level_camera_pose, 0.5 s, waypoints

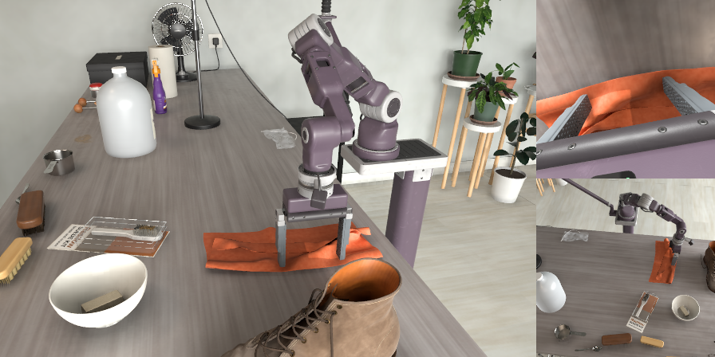R 85 493 657, 0 100 0, -98 0 -18, 110. Camera 510, 0 44 90, 100 0 0
R521623414500600500402500482110

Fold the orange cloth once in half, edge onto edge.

R521625414500600500401500483110
